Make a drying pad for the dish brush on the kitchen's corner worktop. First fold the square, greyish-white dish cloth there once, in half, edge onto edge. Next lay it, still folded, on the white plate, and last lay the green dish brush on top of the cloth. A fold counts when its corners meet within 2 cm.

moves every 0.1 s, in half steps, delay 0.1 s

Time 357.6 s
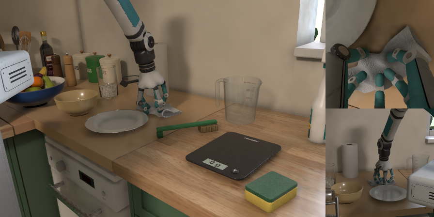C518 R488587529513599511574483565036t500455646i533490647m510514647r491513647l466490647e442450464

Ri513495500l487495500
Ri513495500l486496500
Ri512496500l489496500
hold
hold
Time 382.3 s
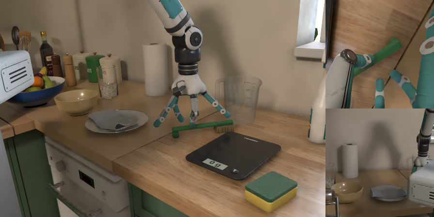C518 R517581476500600499479501598043t500472645i612464631m518524647r482524647l387463629e461442439

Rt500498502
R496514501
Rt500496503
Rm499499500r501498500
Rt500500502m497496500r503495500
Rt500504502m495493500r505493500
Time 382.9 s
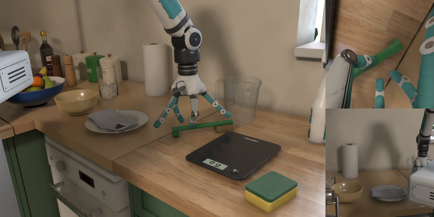C518 R517581475501600498479502598041t500473645i612464631m517524647r483524647l387463629e461442439

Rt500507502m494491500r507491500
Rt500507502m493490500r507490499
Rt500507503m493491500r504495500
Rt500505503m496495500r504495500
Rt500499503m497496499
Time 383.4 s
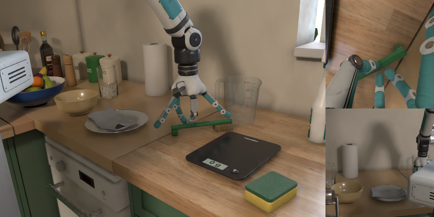C518 R517582476501600499478501598013t500488644i612464631m509513648r490513647l387463629e461442439

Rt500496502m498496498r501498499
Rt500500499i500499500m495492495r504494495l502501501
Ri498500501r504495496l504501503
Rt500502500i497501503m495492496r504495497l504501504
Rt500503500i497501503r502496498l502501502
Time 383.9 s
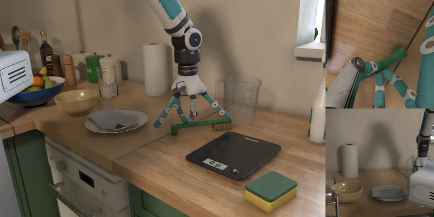C518 R517582476501600499479501598010t500489643i610464632m508512647r493511646l392465633e461442439

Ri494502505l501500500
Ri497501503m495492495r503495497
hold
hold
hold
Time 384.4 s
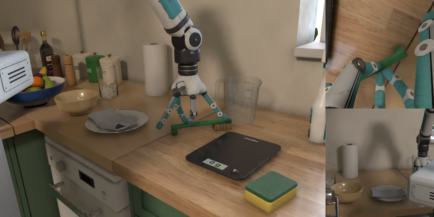C518 R517581476501600500479501598009t500489644i604466637m507512647r493511646l398467638e461442439

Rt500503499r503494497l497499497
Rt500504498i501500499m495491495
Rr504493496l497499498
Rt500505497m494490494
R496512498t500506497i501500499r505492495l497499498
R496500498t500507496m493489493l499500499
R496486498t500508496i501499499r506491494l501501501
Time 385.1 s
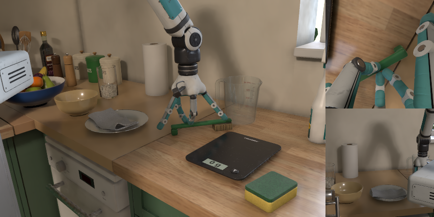C518 R517581476500600499479501598008t500489644i601467639m506511647r493510646l396466637e461442439

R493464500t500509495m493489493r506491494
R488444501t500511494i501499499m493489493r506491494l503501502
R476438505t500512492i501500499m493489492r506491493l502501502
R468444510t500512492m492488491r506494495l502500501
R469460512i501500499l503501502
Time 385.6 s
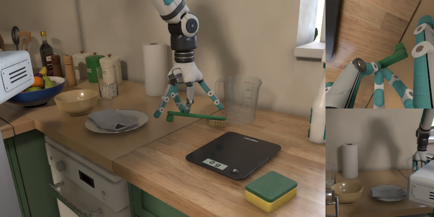C518 R512569477500600500478500598002t500490644i598468641m505511647r496502641l399467639e455433437

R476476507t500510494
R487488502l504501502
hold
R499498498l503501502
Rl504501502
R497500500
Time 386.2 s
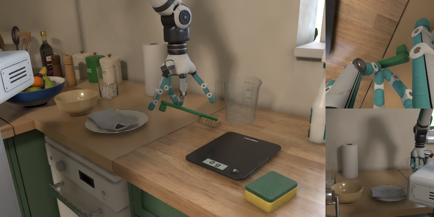C518 R509566479500600500478500598001t500491644i595469643m505511647r497502641l404469642e452430437

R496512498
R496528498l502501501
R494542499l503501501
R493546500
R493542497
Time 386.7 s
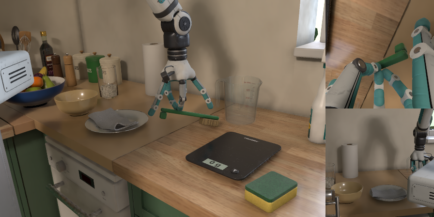C518 R509573479500600499478500598001t500491644i595469643m505511647r497502641l409470645e455435439

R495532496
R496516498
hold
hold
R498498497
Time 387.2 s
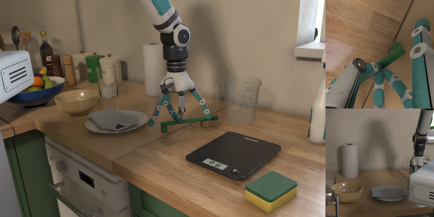C518 R508579479500600500478500598001t500491644i595469643m505511647r497502641l411471645e456438440

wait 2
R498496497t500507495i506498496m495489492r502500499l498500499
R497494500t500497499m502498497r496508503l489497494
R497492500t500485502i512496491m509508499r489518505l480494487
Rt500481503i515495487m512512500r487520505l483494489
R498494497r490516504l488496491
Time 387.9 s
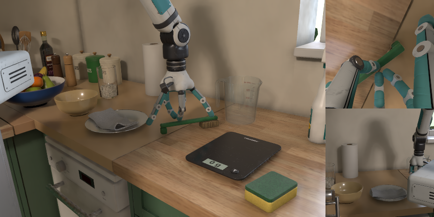C518 R508578479500600500478500598025t500478645i603466637m512516645r489515645l394466635e456437440

R500494497i510497491l493498494
R511496502500498500500m502503501
R523496505500496500500i507498494
R533498508500496500500i504499496
R536498509500496500500i503499497
